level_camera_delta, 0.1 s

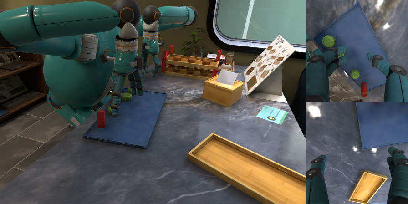R -64 285 560, 0 100 0, 33 0 94, 126, tips 0 -75 146, 12 74 147, -12 74 147. L -4 318 907, 0 100 0, 66 0 -75, 41, tips 0 30 145, 12 -28 146, -12 -28 146. Base. Camera 472, 2 46 89, 100 -4 0

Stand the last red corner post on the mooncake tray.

R500500500500500500500 L474506466500516500499t500499500i500500500m500500500 B500500500
